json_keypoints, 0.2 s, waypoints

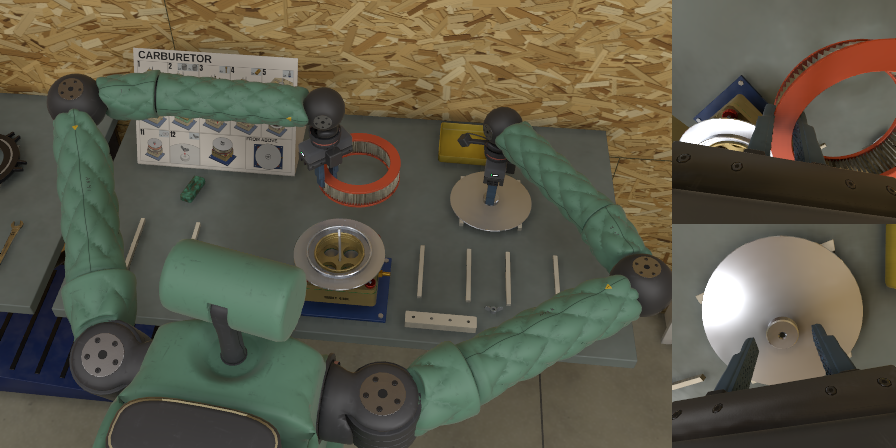R 823 -391 51, 0 0 -100, 100 -3 0, 62. L 656 -19 190, 1 0 -100, 69 -72 0, 21. Base. Camera -575 -334 1512, 63 15 -76, 21 -98 -2
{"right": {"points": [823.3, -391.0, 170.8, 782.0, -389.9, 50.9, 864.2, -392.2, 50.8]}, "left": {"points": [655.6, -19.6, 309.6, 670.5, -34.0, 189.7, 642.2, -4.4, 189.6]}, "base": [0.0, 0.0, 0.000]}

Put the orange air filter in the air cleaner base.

{"right": {"points": [823.7, -391.4, 170.6, 782.4, -390.3, 50.7, 864.6, -392.6, 50.5]}, "left": {"points": [610.5, -9.8, 357.2, 617.5, -17.6, 237.3, 604.0, -2.9, 237.2]}, "base": [0.0, -0.1, 0.000]}
